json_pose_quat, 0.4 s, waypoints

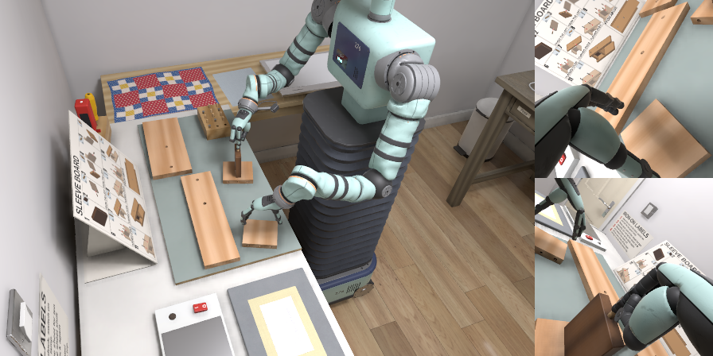R 426 9 996, 21 29 -93, 73 58 35, 0, tips 18 37 68, 14 43 105, 5 36 63. L 445 282 944, 1 0 -100, -92 40 -1, 81, tips 13 11 103, 18 -89 104, 4 -89 106. Base. Camera 746 980 1867, -29 -65 -70, -93 36 5
{"right": {"position": [0.426, 0.009, 0.996], "rotation": [0.035, 0.420, 0.889, 0.180], "gripper": 0.000, "thumb": [0.018, 0.037, 0.068], "index": [0.014, 0.043, 0.105], "middle": [0.005, 0.036, 0.063]}, "left": {"position": [0.445, 0.282, 0.944], "rotation": [0.002, -0.549, 0.836, -0.002], "gripper": 0.081, "thumb": [0.013, 0.011, 0.103], "index": [0.018, -0.089, 0.104], "middle": [0.004, -0.089, 0.106]}, "base": [0.000, 0.000, 0.000]}

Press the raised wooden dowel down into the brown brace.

{"right": {"position": [0.430, 0.009, 1.007], "rotation": [0.030, 0.422, 0.890, 0.169], "thumb": [0.018, 0.037, 0.067]}, "left": {"position": [0.449, 0.283, 0.941], "rotation": [0.000, -0.549, 0.836, -0.001], "thumb": [0.012, 0.011, 0.103], "middle": [0.004, -0.090, 0.106]}}
